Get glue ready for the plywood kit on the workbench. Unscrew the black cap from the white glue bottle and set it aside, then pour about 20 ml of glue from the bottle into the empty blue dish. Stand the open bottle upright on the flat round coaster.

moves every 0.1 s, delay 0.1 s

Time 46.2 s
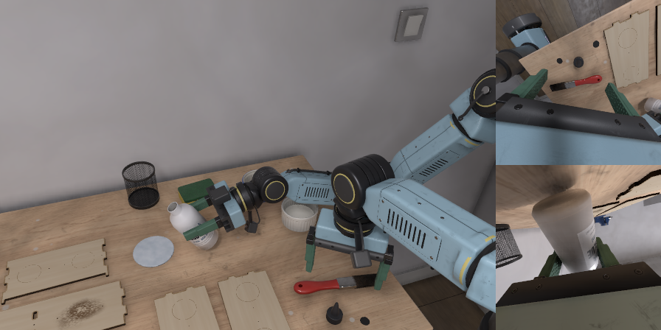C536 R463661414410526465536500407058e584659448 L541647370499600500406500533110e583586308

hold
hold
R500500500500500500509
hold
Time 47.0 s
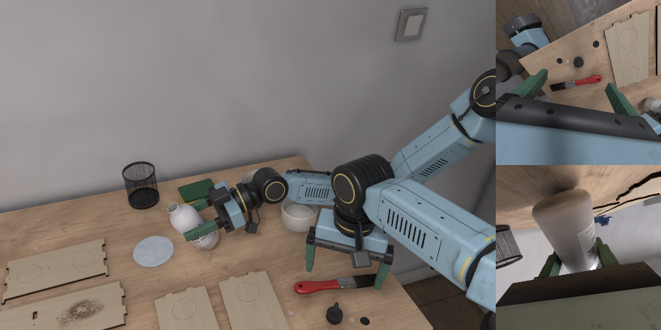C536 R463661414410526465536500407059e584659448 L541647370499600500406500533110e583586308

R507502503501500497509
R510502504501500497500
R512502504502500496500
R512503504502500496500
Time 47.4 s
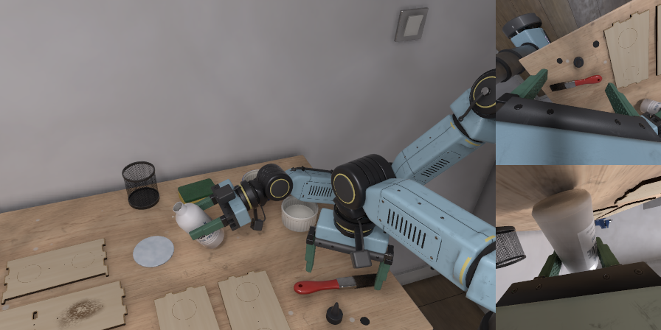C536 R467661416411530465536500407059e586660449 L541647370499600500406500533110e583586308

R512504505502500496500
R511505505501500496500
R509505504501500496500
R507505502501500497500
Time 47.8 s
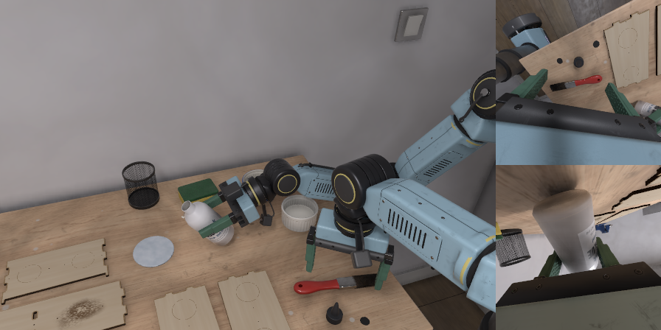C536 R471662418413535466536500407059e589662451 L541647370499600500406499533110e583586308

R504505502501500498500
R502505501
hold
hold
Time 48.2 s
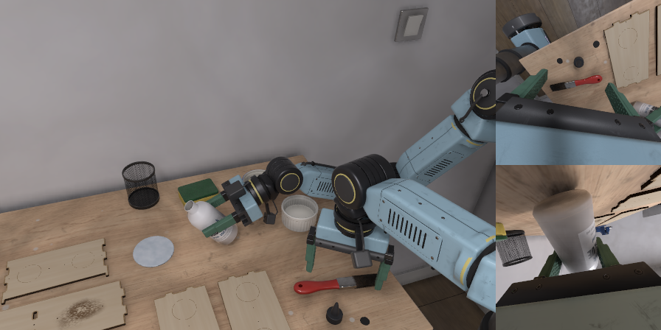C536 R473662418413537467536500407059e590662452 L541647370499600500406499533110e583586308

hold
hold
hold
hold
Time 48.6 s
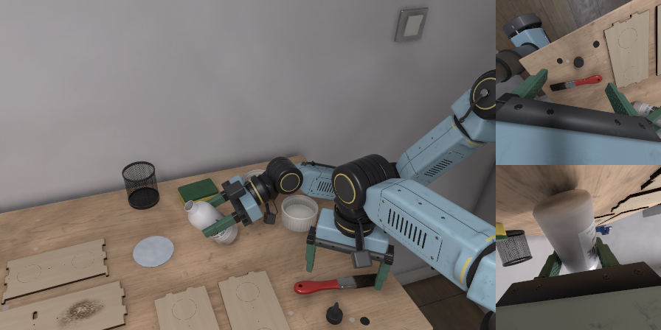C536 R473662418413537467536500407059e590662452 L541647370499600500406499533110e583586308

hold
hold
hold
hold
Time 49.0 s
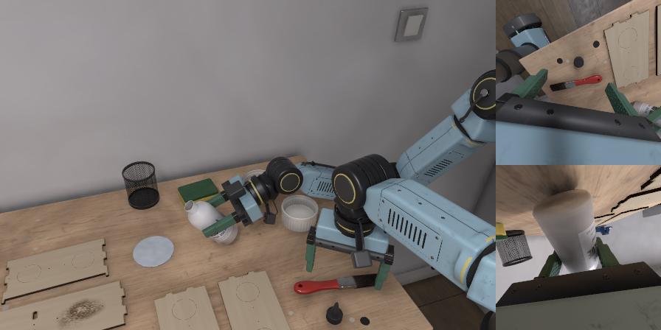C536 R473662418413537467536500407059e590662452 L541647370499600500406499533110e583586308

hold
hold
hold
hold
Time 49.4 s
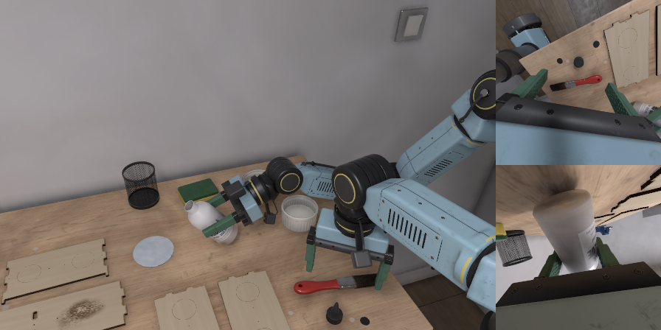C536 R473662418413537467536500407059e590662452 L541647370499600500406499533110e583586308

hold
hold
hold
hold
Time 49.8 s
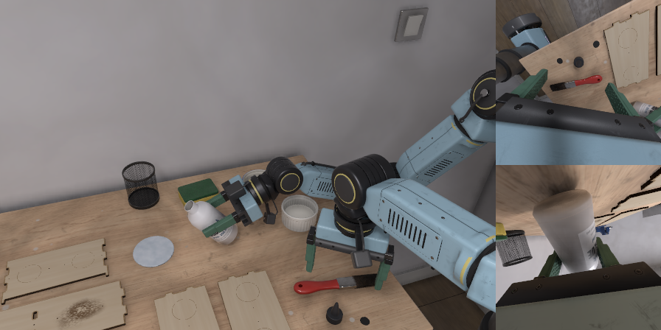C536 R473662418413537467536500407059e590662452 L541647370499600500406499533110e583586308

hold
hold
hold
hold
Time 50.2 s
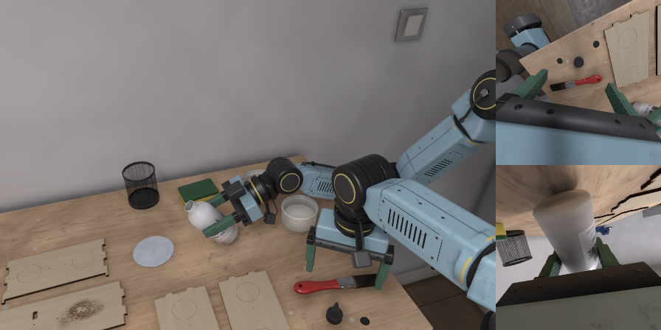C536 R473662418413537467536500407059e590662452 L541647370499600500406499533110e583586308

hold
hold
hold
hold
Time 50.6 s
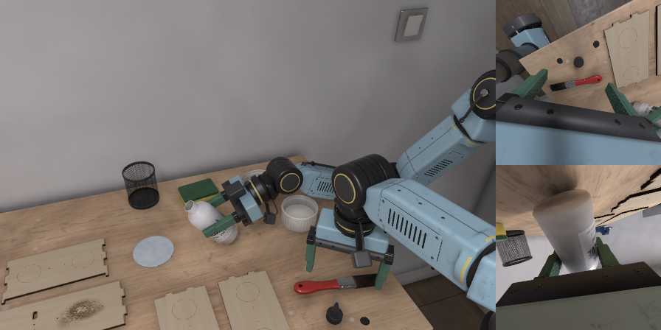C536 R473662418413537467536500407059e590662452 L541647370499600500406499533110e583586308

hold
hold
hold
hold
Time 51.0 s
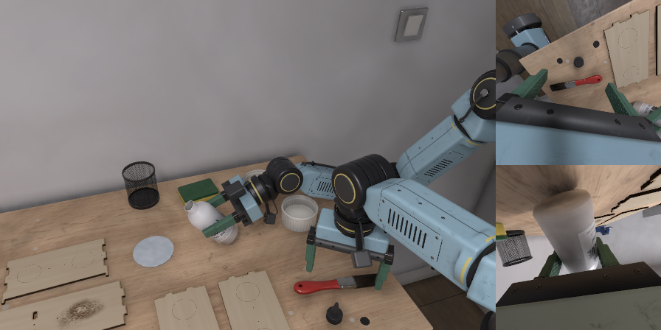C536 R473662418413537467536500407059e590662452 L541647370499600500406499533110e583586308

hold
hold
hold
hold
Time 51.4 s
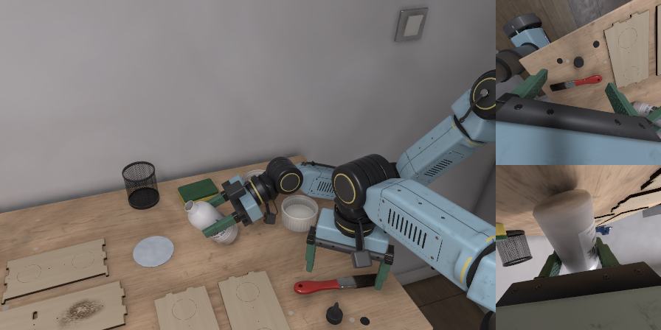C536 R473662418413537467536500407059e590662452 L541647370499600500406499533110e583586308

hold
hold
hold
hold
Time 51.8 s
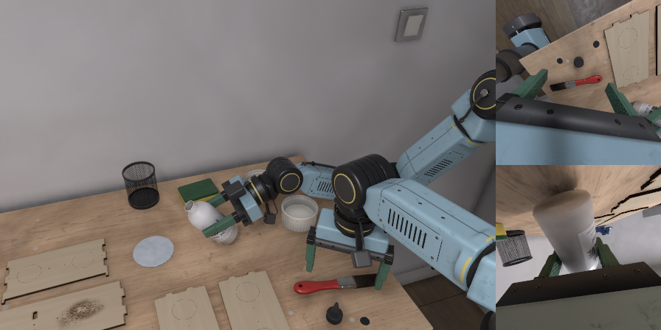C536 R473662418413537467536500407059e590662452 L541647370499600500406499533110e583586308

hold
hold
hold
hold
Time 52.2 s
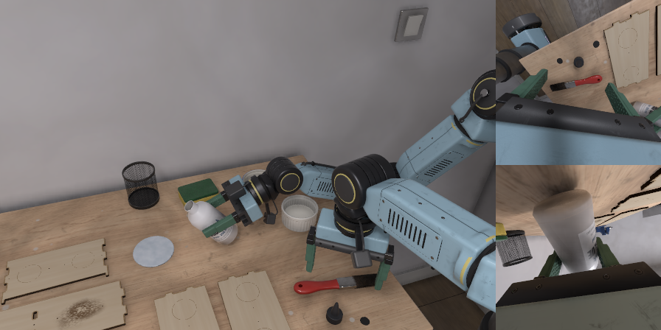C536 R473662418413537467536500407059e590662452 L541647370499600500406499533110e583586308

hold
hold
hold
hold
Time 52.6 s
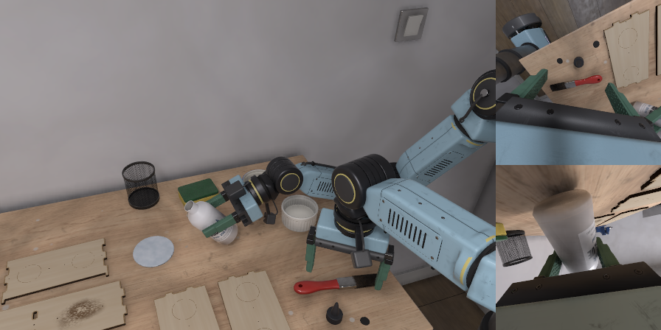C536 R473662418413537467536500407059e590662452 L541647370499600500406499533110e583586308

hold
hold
hold
hold
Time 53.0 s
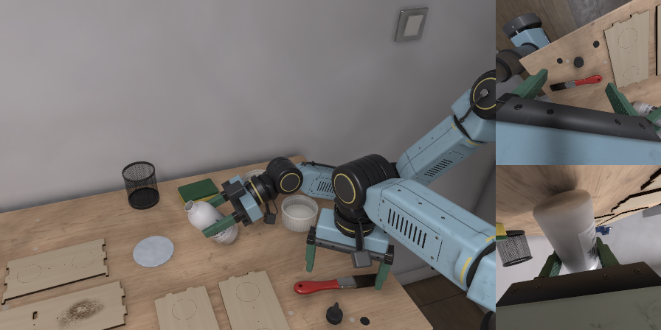C536 R473662418413537467536500407059e590662452 L541647370499600500406499533110e583586308

hold
hold
hold
hold
